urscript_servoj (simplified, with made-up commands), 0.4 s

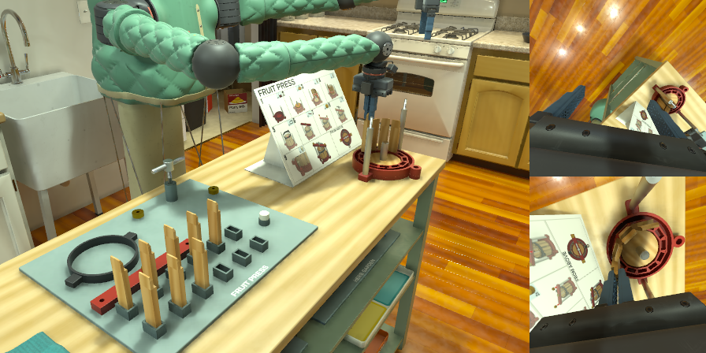R joints 86 14 -88 85 -94 90 -18, 808 133 160, 0 0 -100, 100 -1 0, 5. L joints 98 61 -82 91 93 -104 61, 810 492 363, 0 0 -100, 51 -86 0, 110. Torso joints 699. Base. Camera 1396 -1097 615, -57 69 -45, 77 63 0
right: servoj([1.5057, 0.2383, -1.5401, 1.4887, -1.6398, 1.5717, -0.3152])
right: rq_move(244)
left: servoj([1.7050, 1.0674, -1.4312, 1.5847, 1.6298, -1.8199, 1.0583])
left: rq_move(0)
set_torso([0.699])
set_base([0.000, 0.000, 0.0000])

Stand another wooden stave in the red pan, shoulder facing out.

right: servoj([1.4989, 0.2385, -1.5445, 1.4875, -1.6459, 1.5650, -0.3163])
right: rq_move(255)
set_base([0.000, 0.000, 0.0003])
